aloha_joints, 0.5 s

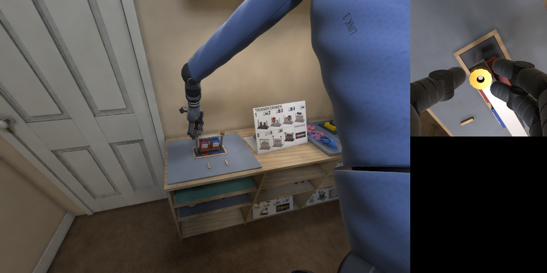R joints 134 12 -147 101 -39 34 -154, 799 -105 163, 0 0 -100, 84 -55 0, 30, tips 0 -27 176, 15 26 178, -15 26 178. Torso joints 597. Camera 142 -22 628, 79 -17 -59, -21 -98 0
[2.331, 0.214, -2.558, 1.763, -0.684, 0.590, -2.689, 0.20, 0.000, -0.027, 0.176, 0.015, 0.026, 0.178, -0.015, 0.026, 0.178, 0.597]

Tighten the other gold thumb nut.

[2.312, 0.240, -2.518, 1.762, -0.737, 0.577, -2.687, 0.14, 0.000, -0.023, 0.176, 0.015, 0.021, 0.178, -0.015, 0.022, 0.178, 0.596]
